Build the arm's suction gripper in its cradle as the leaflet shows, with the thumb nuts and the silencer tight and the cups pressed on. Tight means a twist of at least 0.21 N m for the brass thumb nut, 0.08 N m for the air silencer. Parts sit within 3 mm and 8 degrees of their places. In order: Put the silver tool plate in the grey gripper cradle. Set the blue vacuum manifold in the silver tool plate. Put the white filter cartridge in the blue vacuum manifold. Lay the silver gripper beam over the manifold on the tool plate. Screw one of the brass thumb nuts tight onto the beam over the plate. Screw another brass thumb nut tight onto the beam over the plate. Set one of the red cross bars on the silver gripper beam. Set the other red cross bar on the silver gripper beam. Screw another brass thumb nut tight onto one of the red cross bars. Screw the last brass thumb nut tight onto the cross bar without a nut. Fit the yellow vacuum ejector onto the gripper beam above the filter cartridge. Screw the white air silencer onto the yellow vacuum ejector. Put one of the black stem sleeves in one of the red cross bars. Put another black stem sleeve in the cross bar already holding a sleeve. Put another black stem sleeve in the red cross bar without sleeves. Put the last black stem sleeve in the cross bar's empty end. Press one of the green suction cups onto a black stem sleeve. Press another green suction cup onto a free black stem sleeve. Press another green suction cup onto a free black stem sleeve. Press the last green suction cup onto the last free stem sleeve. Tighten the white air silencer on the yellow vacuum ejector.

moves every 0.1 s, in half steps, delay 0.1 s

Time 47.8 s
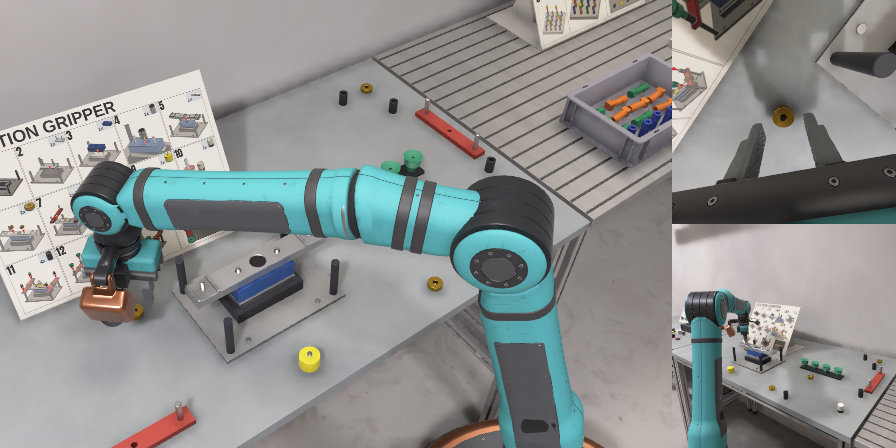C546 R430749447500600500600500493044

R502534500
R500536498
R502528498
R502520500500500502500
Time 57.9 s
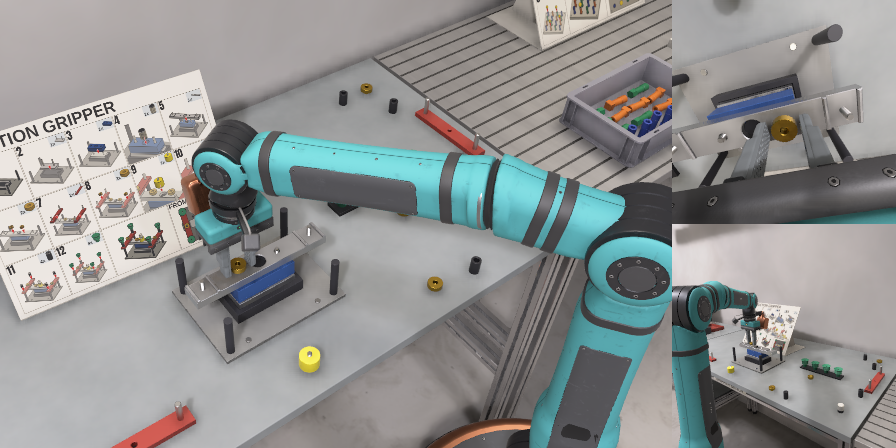C546 R473734453501600500431501427034

R503496500500364500500
R503498501500364500500
R502498499500362500500
R502498500500362500500
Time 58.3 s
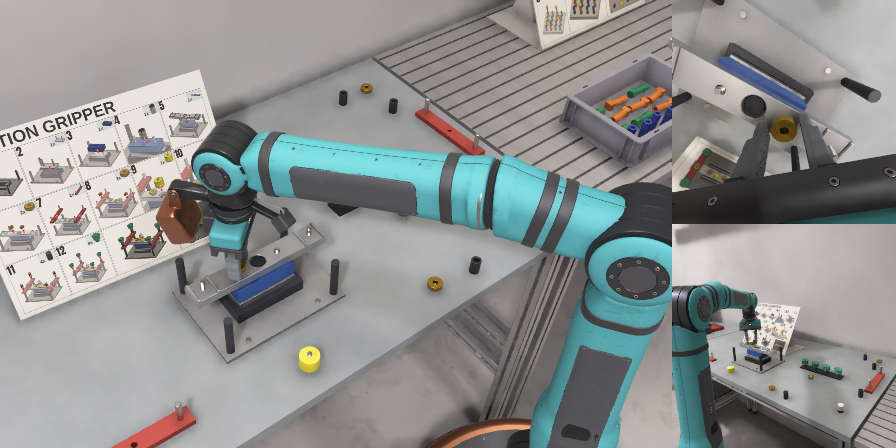C546 R473734453501600501503501400034

R502496500500362500500
R502496501498364499500
R503498499498364499500
R503498500500362500500
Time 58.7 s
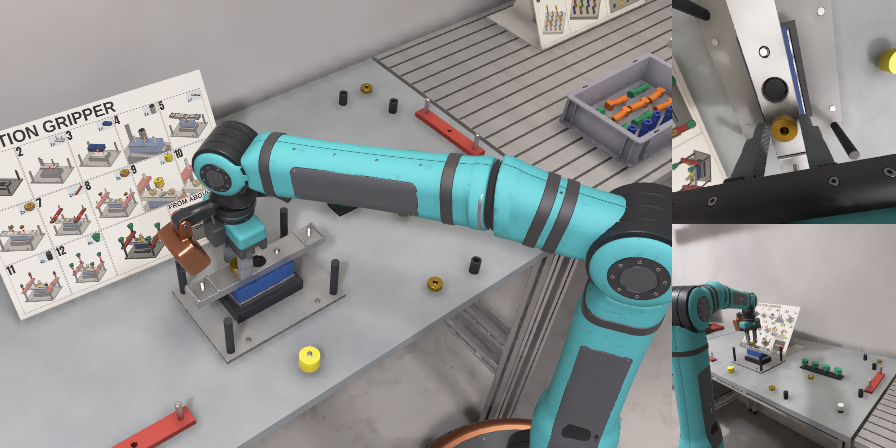C546 R473734454500600501567501425034

R503498500500362500500
R504496498500362500500
R502498500500386500500
R502498498500428500500
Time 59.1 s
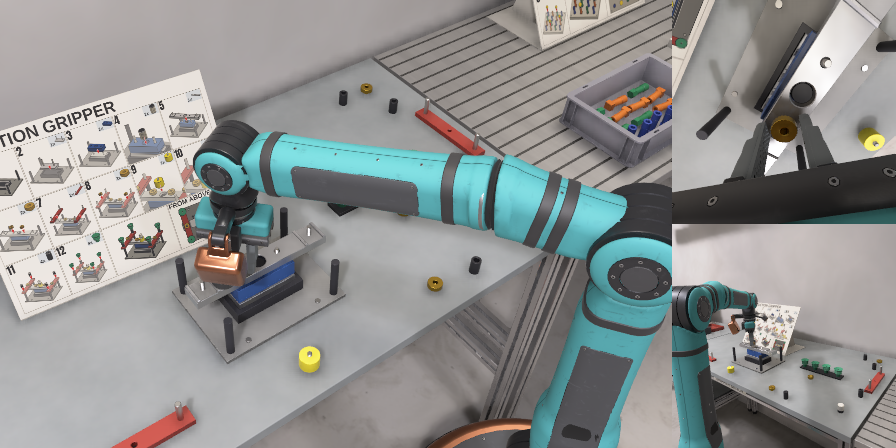C546 R473734454500600501600500495034

hold
hold
hold
hold
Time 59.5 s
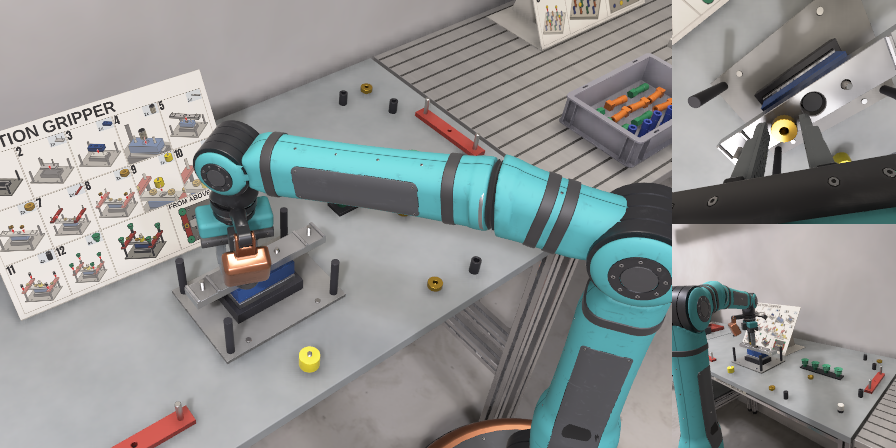C546 R473734453500600500596500527034

R504496501500502500481
hold
hold
R502498501500500500500
R502498501500524500500
